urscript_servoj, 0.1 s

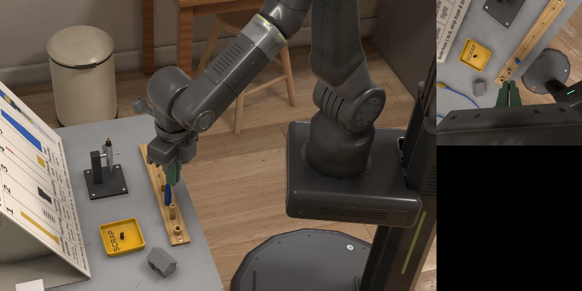R joints -40 27 98 0 55 69, 419 219 932, 0 0 -100, -48 -88 0, 2. Torso joints 419. Camera 308 1238 1991, 2 -73 -69, -100 -7 5
servoj([-0.7031, 0.4707, 1.7174, 0.0002, 0.9564, 1.2053])
rq_move(250)
set_torso([0.419])

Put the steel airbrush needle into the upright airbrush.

servoj([-0.7023, 0.4606, 1.7119, 0.0002, 0.9718, 1.2046])
rq_move(254)
